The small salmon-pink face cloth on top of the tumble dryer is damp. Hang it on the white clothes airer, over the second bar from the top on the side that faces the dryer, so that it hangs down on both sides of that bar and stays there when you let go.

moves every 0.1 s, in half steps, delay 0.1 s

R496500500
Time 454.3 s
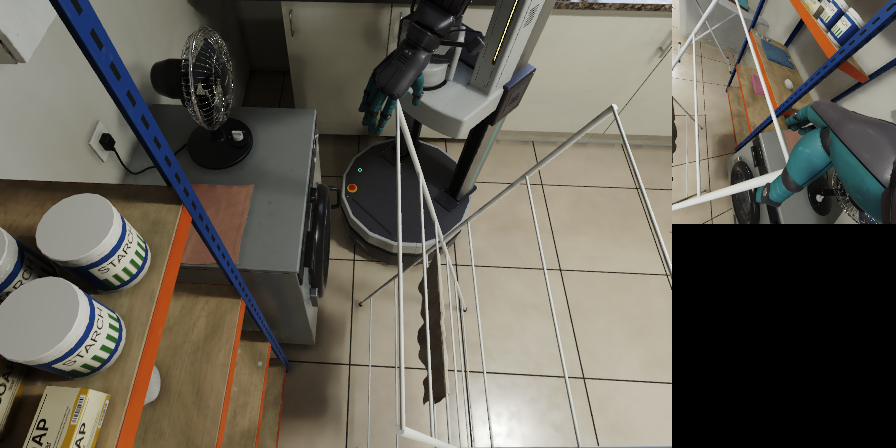C561 R529657403500600499426499433093t515490622i521603619m504605623r487605619l472601598e549625442

R496486494503502499500
R497464483508504497500
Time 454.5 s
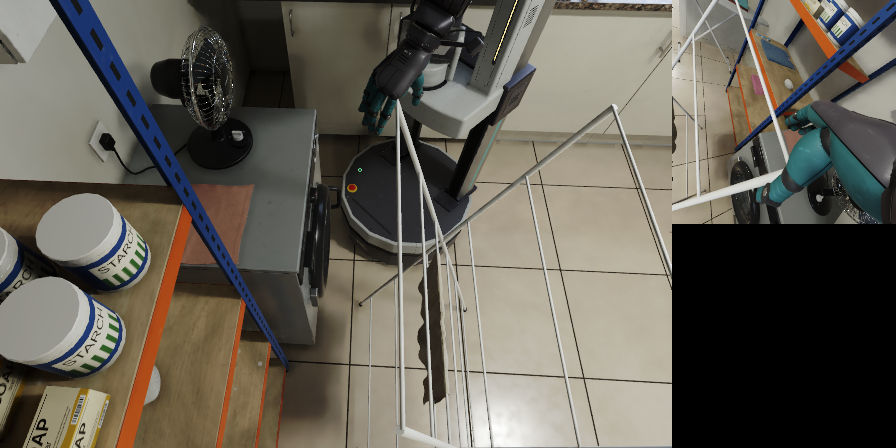C561 R529657403500600500426500433093t515490622i521603619m504605623r487605619l472601598e549625442

R484442478513508497500t500502500i500499500m500499500r500498500l500499501
R461430480514512498500t500508501i500496501m500498500r500497500l500497502
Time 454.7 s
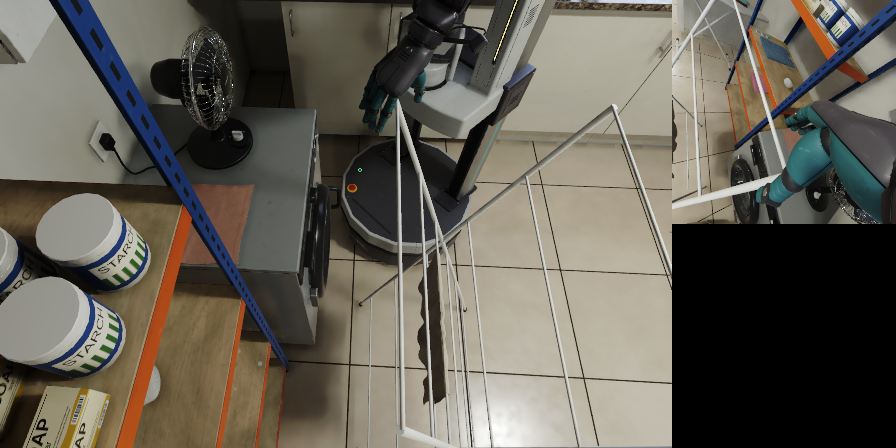C561 R529653401501600503425503434093t515490622i521603619m504605623r487605619l472601598e549621439

R429442489513516500500t500503500i500497501m500497500l500498501
R404472499511518501500t500502500i500500501m500499500r500496500l500497502
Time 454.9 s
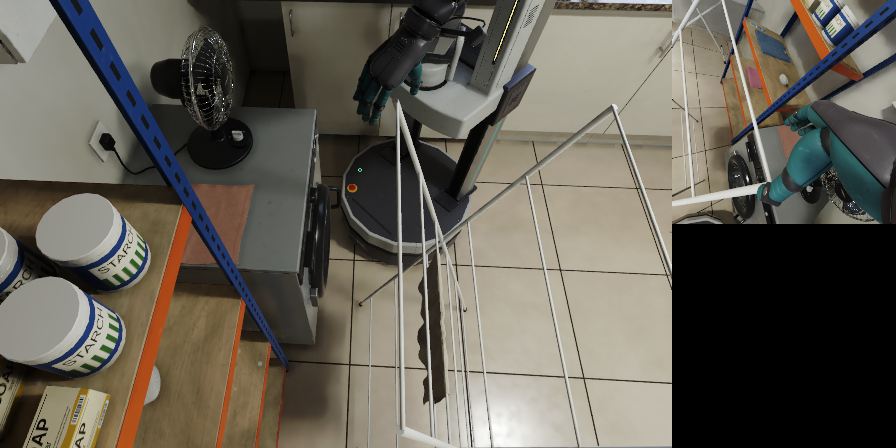C561 R524645399501600508421506438093t515494622i521601620m504604623r488603620l472600600e547613434

R388502508508520502500t500512501i500495501m500496500r500495500l500497501
R386520512507520504500t500500499i500501500m500498500r500499500l500499500
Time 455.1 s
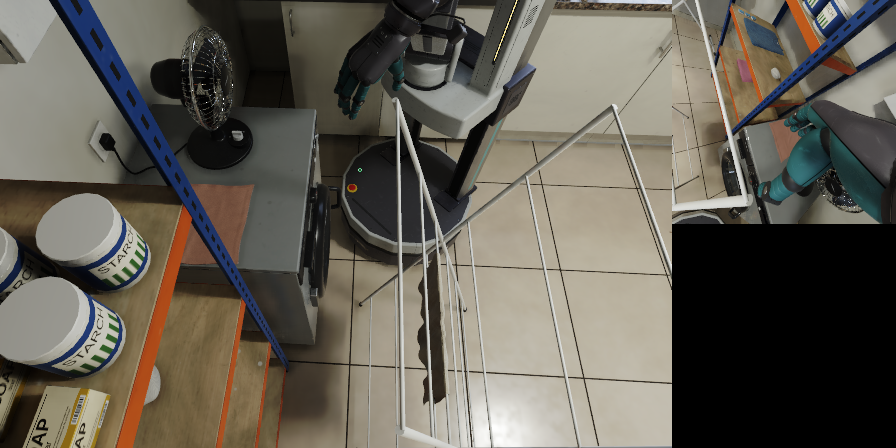C561 R514643399502599512417508444092t515495622i521601620m504603623r488601620l472598600e540609430

R391538512504520504500t500502499i500499500m500495500r500498500l500498501
R397554508502520505500t500501499i500498501m500495500r500496500l500500501
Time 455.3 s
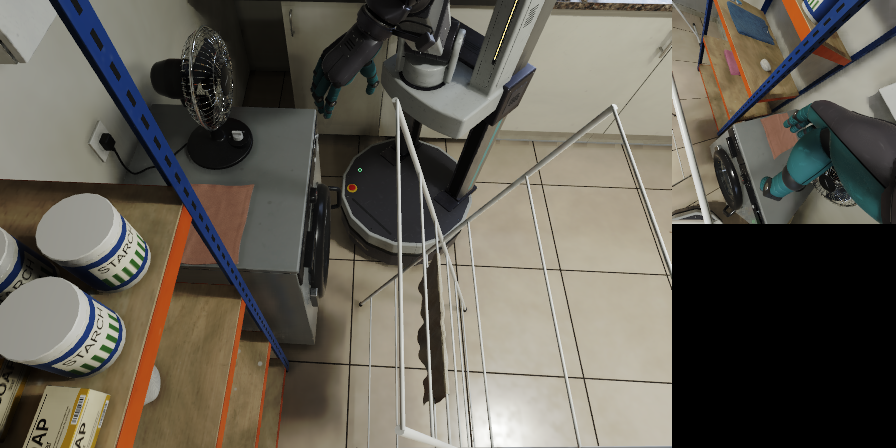C561 R502646400502599514414509451085t515500623i521599620m504600623r488599620l472597600e531610428

R402570507500520504500i500493502m500495500l500497502
R411580504500520504500t500504500i500493502m500495500r500496500l500499501
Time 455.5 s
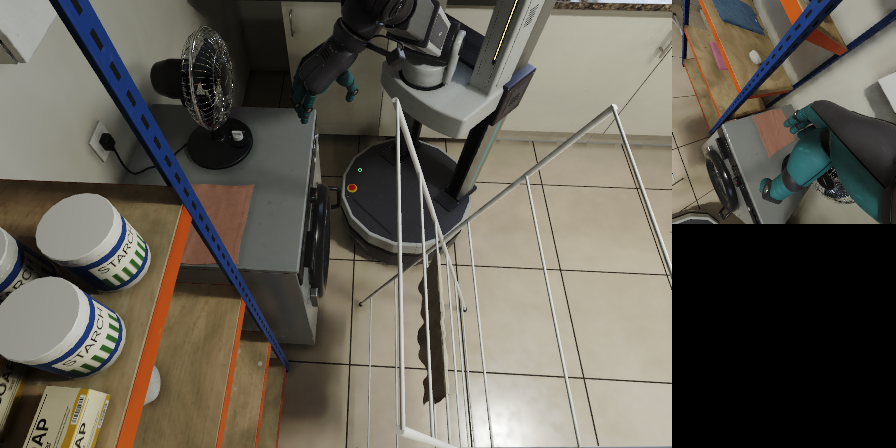C561 R492652401502599514410508457082t515500622i521598621m504597623r488596620l472596601e523614427

R417588505500520504500t500504500i500497501m500495500r500496500l500497501
R422590503497518505500i500496501m500495500r500496500l500496502
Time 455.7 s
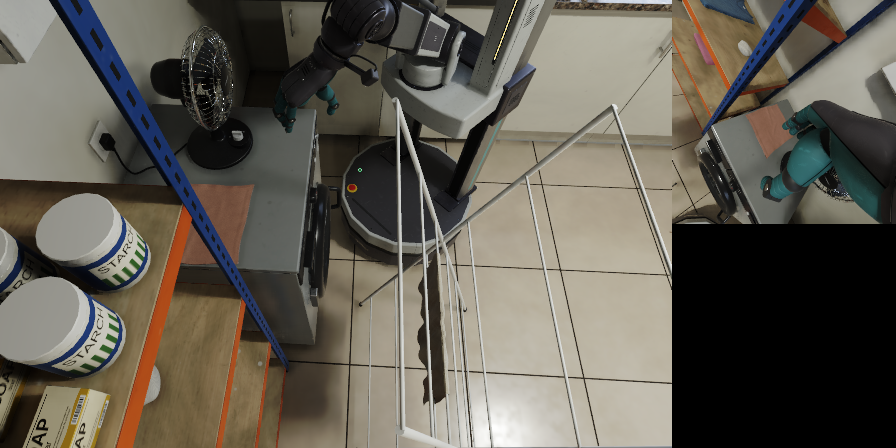C561 R483660401502599514407507464076t515502622i521593622m504594623r488594620l472595602e516621426

R425594502497518505500t500503500i500495501m500495500r500496500l500497501
R428596501496518504500t500503500m500495500r500496500l501497501
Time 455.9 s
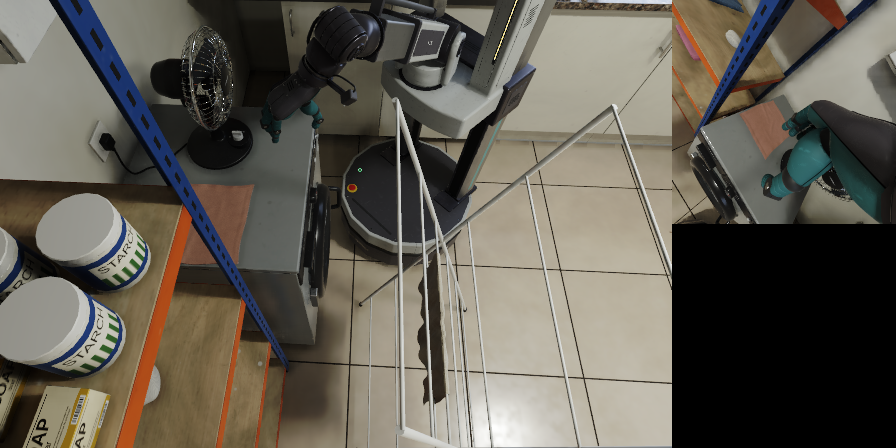C561 R475669401502599514405506470072t515504622i521592622m504591623r488592620l472592603e510630425

R429598502496518503500i500495500m500495500r500496500l501497501
R428598504496518503500t500503500i500496500m500496500r500496500
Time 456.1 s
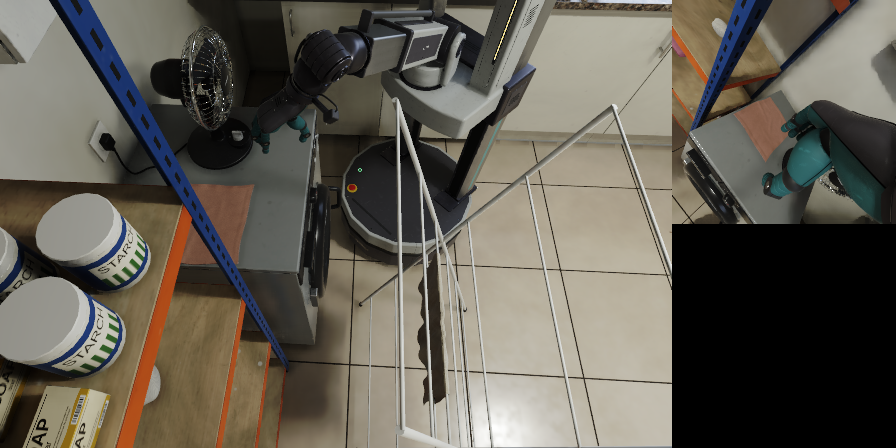C561 R468679401502599512403505476067t515506622i521588623m504588623r488589620l472591604e505638425

R429598502496516504500t500503500i500496500m500496500r500496500l500497501
R429598502496516504500t500503500i500497500m500497500r500496500l500499501
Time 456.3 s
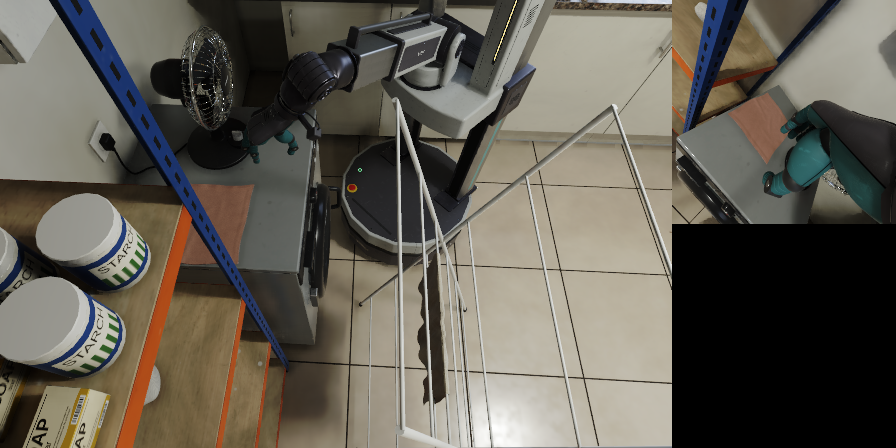C561 R461689402502599511402504482063t515508622i521585623m504586623r488587620l473589604e499647424

R431596503496516504500t500503500i500496500m500496500r500496500l500496501
R429596502494518504500t500503500r500496500l500499501
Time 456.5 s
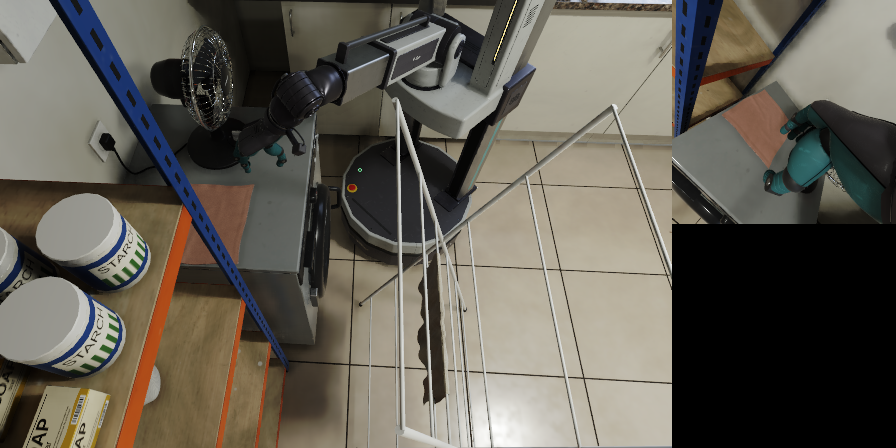C561 R454699402502599510401503488059t515510622i521583623m504584623r488584620l472588605e494656423

R429596502495518502500t500503500i500496500m500496500r500496500l500498501
R431598503495516502500t500503500m500497500r500496500
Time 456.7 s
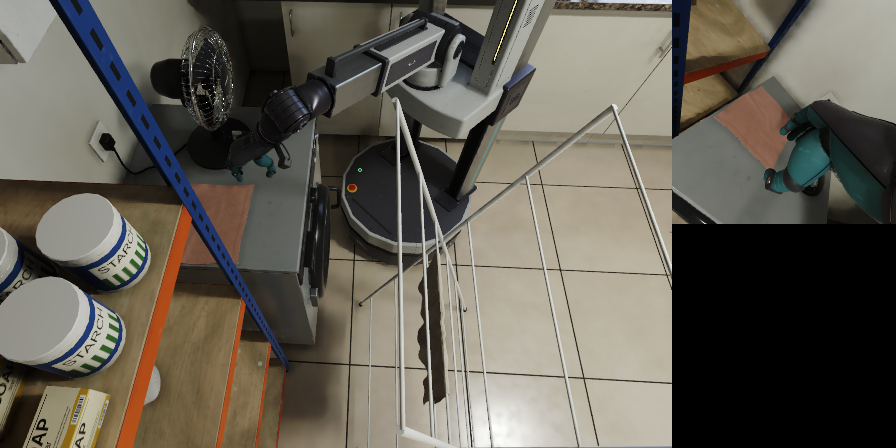C561 R446709402502600508400502494055t515511622i521581623m504582623r488582620l472586605e488664423

R434596502495514502500t500503500i500497500m500496500r500496500l500497501
R438596502494514504500t500503500i500497500l500496501
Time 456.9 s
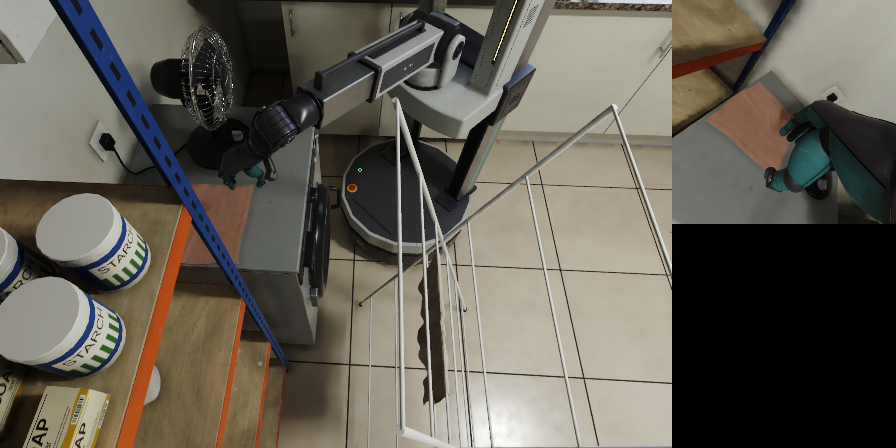C561 R439719402502600507400502500051t515513622i521579623m504579623r488580620l472586605e482672422

R445594503496512503500t500503500i500497500m500497500r500497500l500496501
R451594504496508503500t500503500l500496501
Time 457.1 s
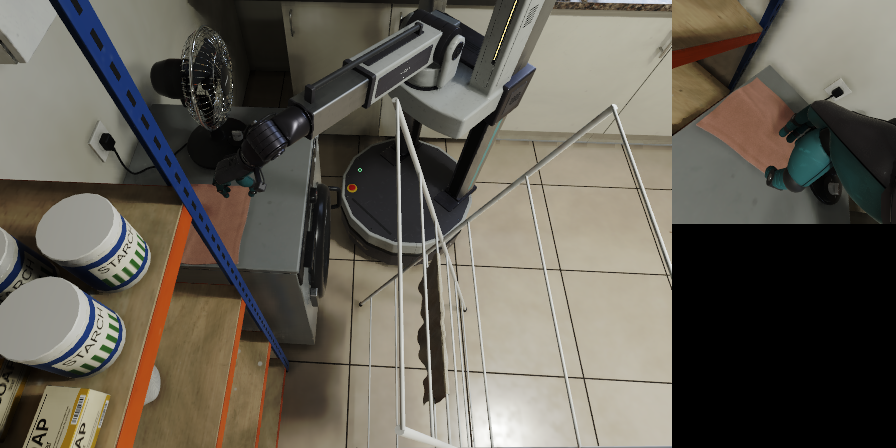C561 R433729402502600505400501505047t515515622i521578623m504577623r488578620l472583606e476681421

R458594503495506502500t500503500i500498500
R466590505495502502500t500503500m500499500r500499500l500497501
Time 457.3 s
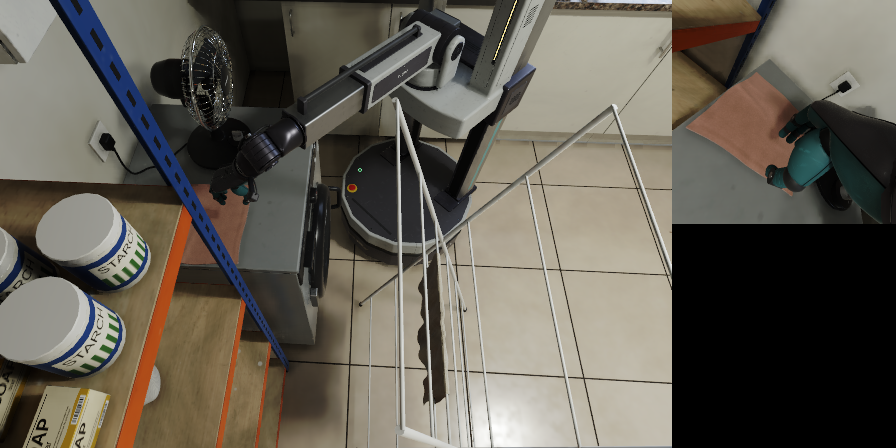C561 R428739402501600504400501507045t515517622i521576623m504576623r488577620l472581607e472689421

R477578506495498502500t500504499i500497500m500498500l500497501
R484558505495498502500t500511498i500493499m500496499
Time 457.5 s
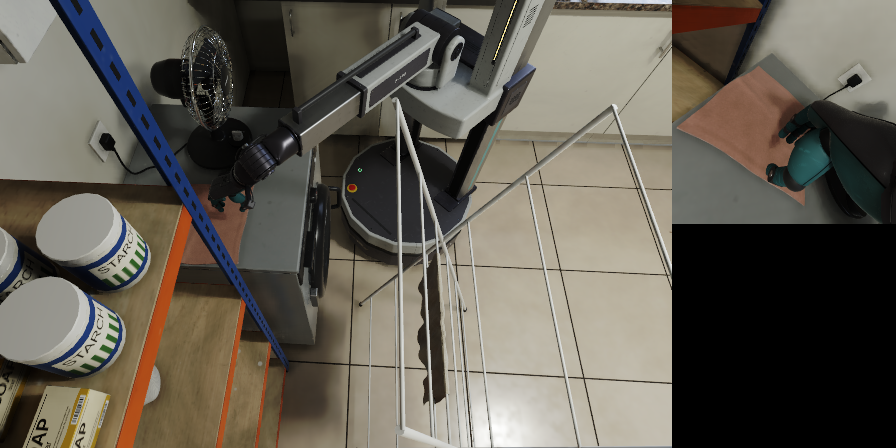C561 R425748402501600502400501508042t515518622i521575623m504576623r488576620l472579607e469697422

R490534506t499500500i500501500m499500500
R494514504t500499501i500502500m500501500
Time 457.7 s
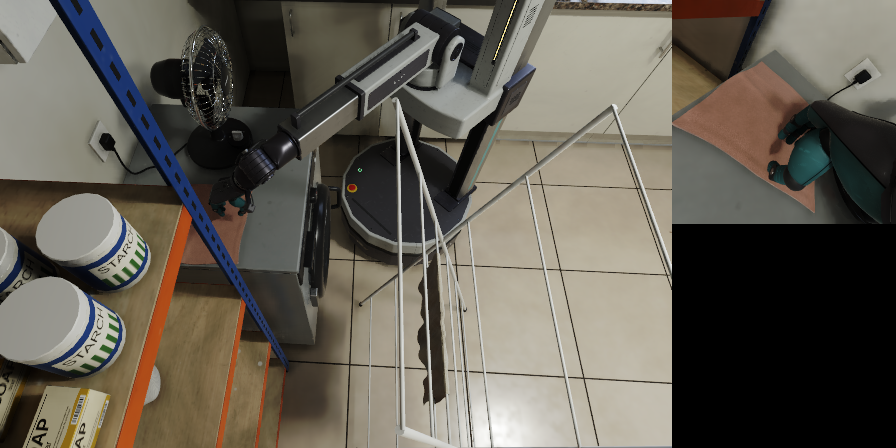C561 R423753403501600500400501507034t515524621i521571622m504573622r488576620l472578607e468703423

R497502501t500496501
hold
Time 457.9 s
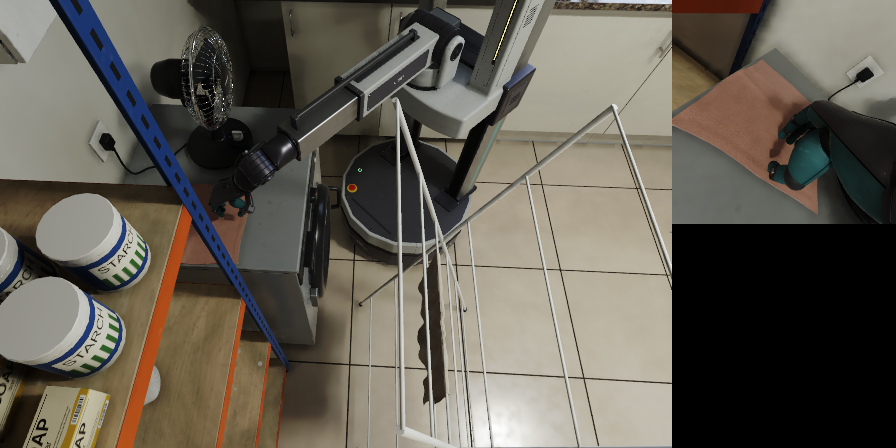C561 R423754403500600500400500507038t515521622i521574623m504575623r488576620l472577607e467705423

hold
R496510500
R487524498
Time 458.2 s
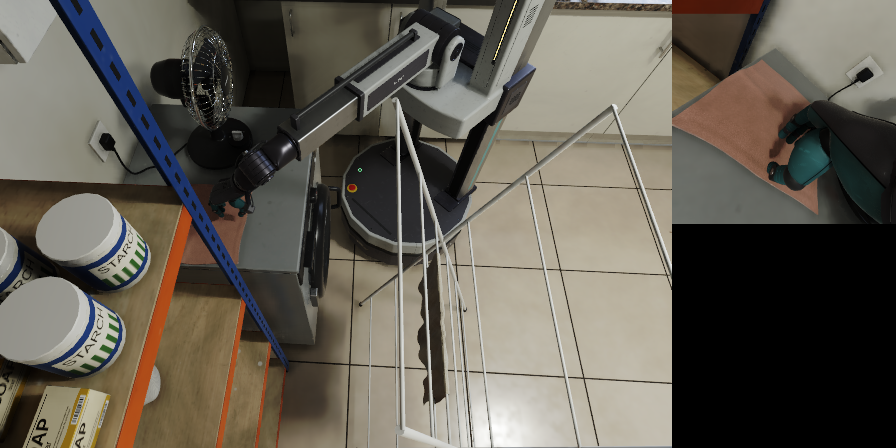C561 R423754403500600500400500507039t515520622i521575623m504575623r488576620l472577607e467705423

R486534497
R490536497
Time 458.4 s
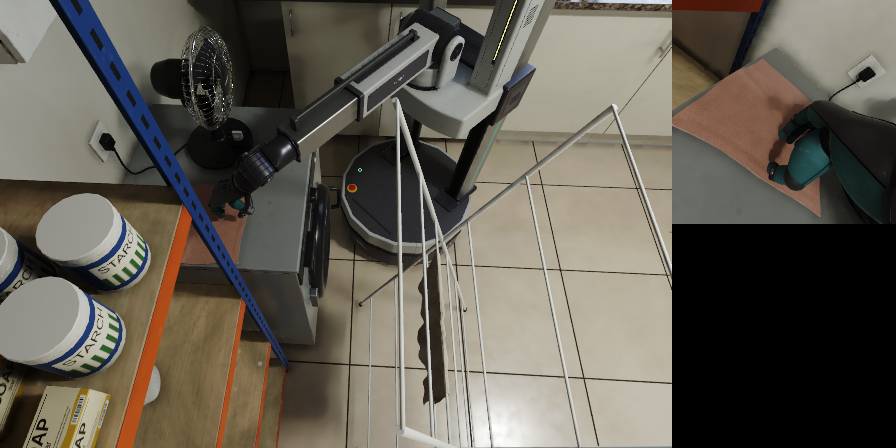C561 R422756403500600500400500507039t515520622i521575623m504575623r488576620l472577607e466707423

R496532500
R497526501
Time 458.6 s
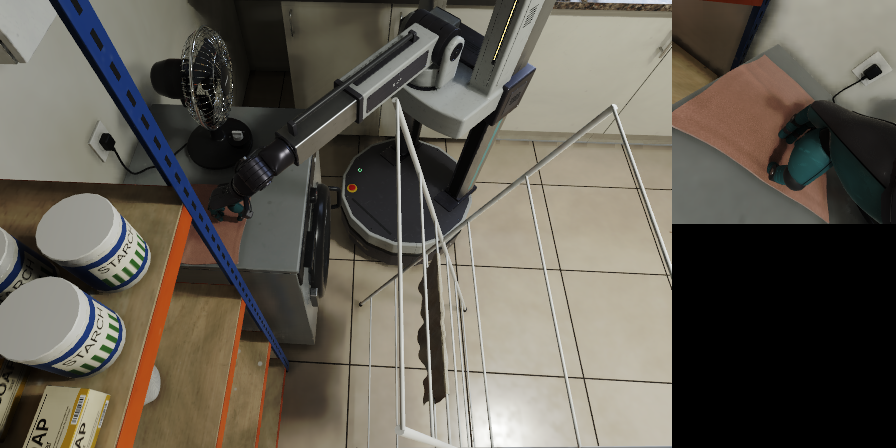C561 R421760402500600500400500507039t515520622i521575623m504575623r488576620l472577607e465710423

R499520502
hold
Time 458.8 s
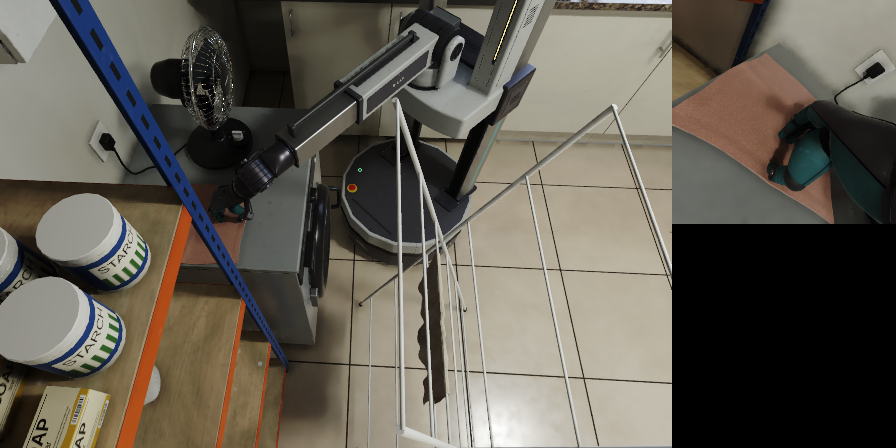C561 R421761402500600500400500507039t515520622i521574623m504575622r488576620l472577607e465711423

hold
R500514500
R500508500r500497500l500498500
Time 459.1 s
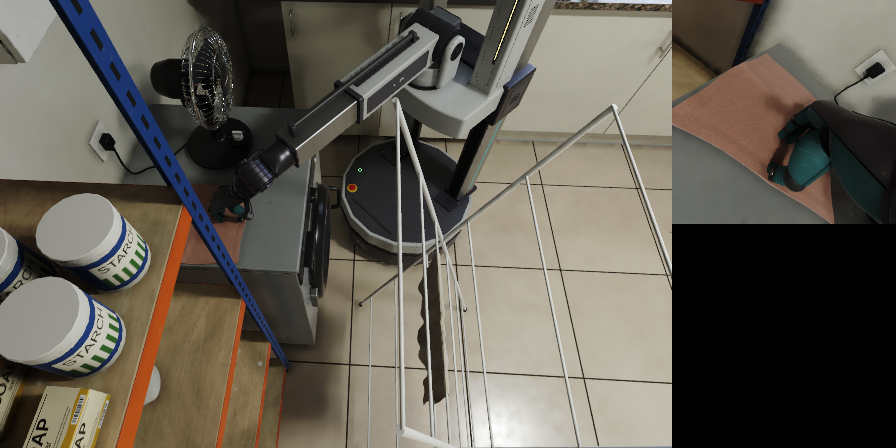C561 R421761402500600500400500507040t515520621i521575623m504575622r488576620l472577607e465711423

Rt500504501i500496501m500497501r500494500l500494500
Ri500496500l500496500
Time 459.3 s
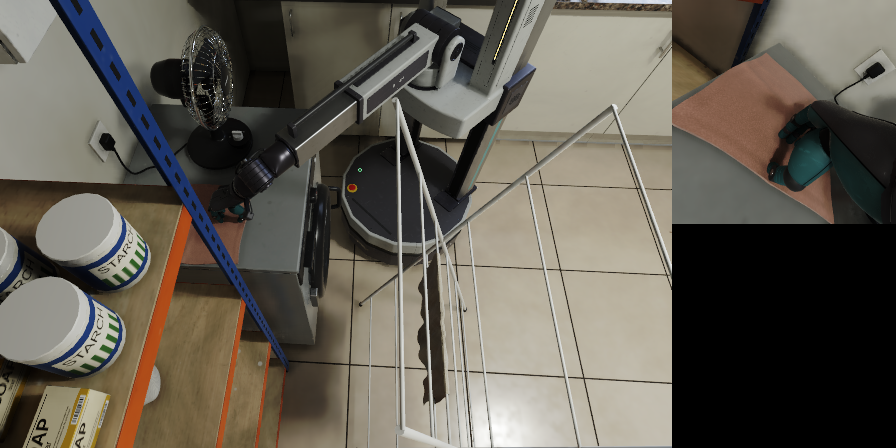C561 R421761402500600500400500507039t515520622i521575623m504575622r488574620l472576607e465711423

Ri500495500m500496500r500494500l500494500
Rt500505500i500493500m500495500r500494500l500493500
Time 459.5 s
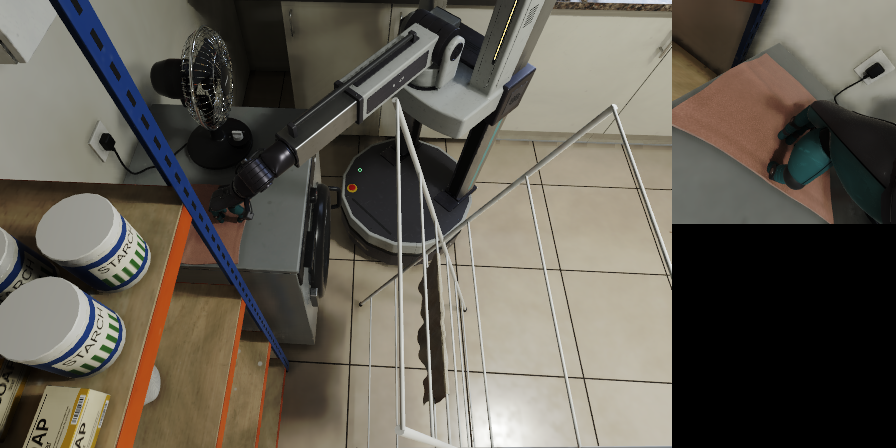C561 R421761402500600500400500507036t515522622i521572623m504573623r488570620l472572607e465711423

R497510501t500505500i500493500m500495500r500494500l500492500
Rt500506499i500492499m500495500r500494500l500494500
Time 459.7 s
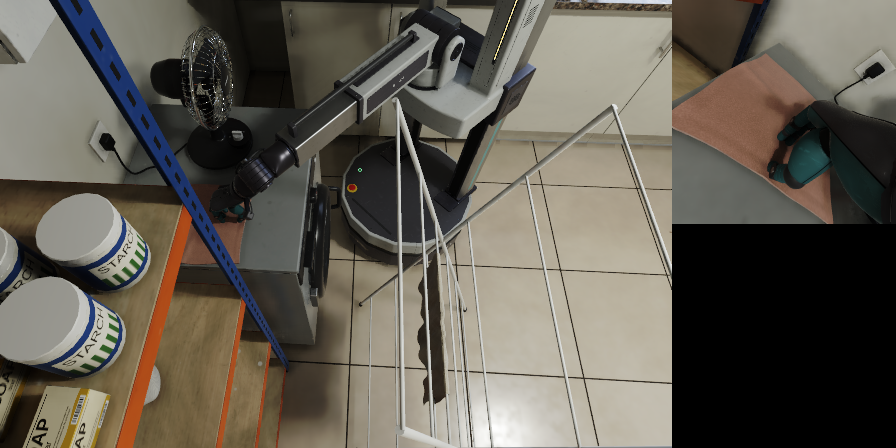C561 R421761402500600500400500507032t515523622i521569623m504570623r488567620l472568607e465711423

Rt500506500i500491499m500495500r500494500l500496500
Rm500495500r500494500l500497500
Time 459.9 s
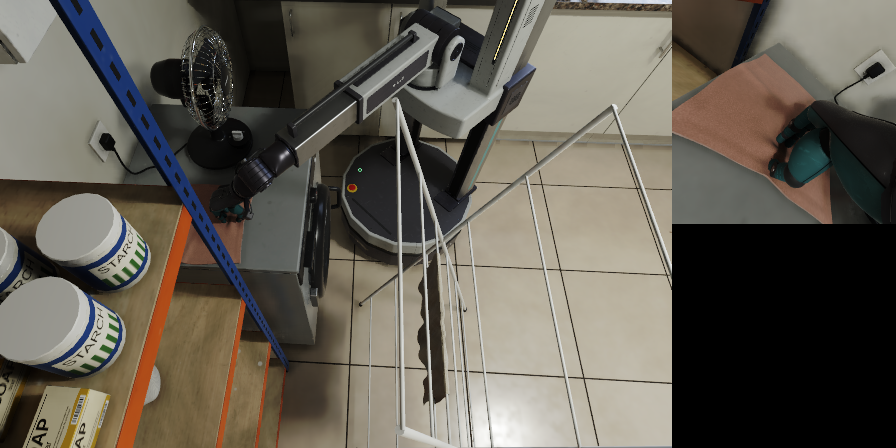C561 R421761402500600500400500507025t515525622i521564623m504567623r488563620l472564607e465711423

Rt500505500m500496500r500494500l500497500
Rt500505500i500497500m500496501r500494500
